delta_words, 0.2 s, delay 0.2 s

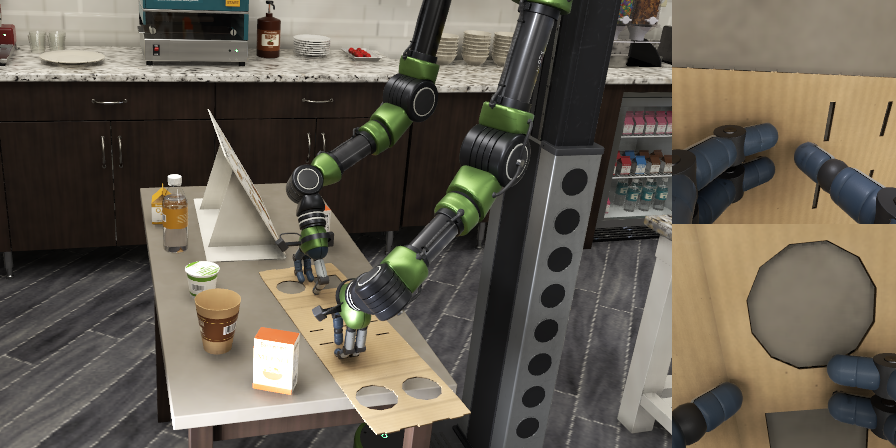R -5 808 1564, 0 100 0, -39 0 92, 46, tips 0 -31 129, 12 31 131, -12 31 131. L 62 790 1301, -14 94 31, -37 -34 86, 10, tips 0 15 145, 12 -12 146, -12 -12 146. Base. Camera 811, 2 38 92, 100 -6 0

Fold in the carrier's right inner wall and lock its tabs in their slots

R right 18 down 3 near 7 tipaway 0 open 5t500495502i500500501m500501501 L right 16 down 4 near 8 tipaway 0 open 7t500500500i500493503m500493503 B500500500
